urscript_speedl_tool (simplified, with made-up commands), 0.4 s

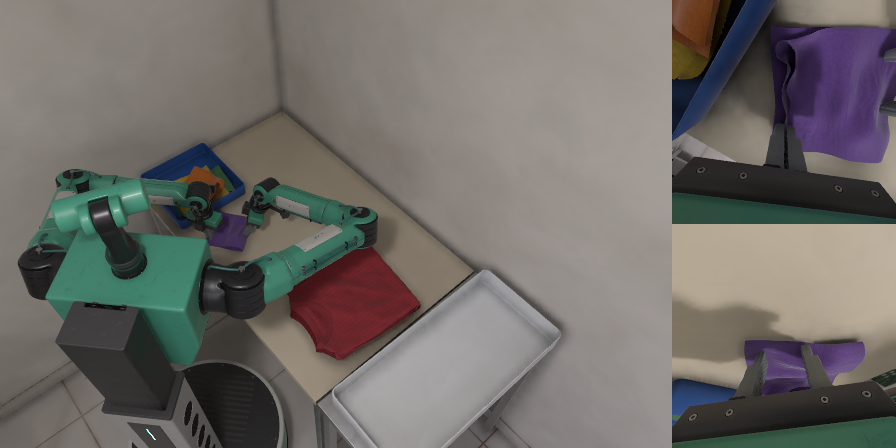R -311 1525 1177, -43 91 1, -2 0 -100, 44. L -437 1526 1140, -1 100 0, 93 1 -37, 2. Base. Camera 1543, 0 79 61, 100 0 0

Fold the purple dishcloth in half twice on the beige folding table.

right: speedl(in_tool([0.000, 0.000, 0.000, 0.00, 0.00, 0.00]), a=5)
right: rq_move(153)
left: speedl(in_tool([0.006, 0.017, -0.031, 0.00, 0.00, 0.00]), a=5)
left: rq_move(249)
set_base([0.000, 0.000, 0.000])
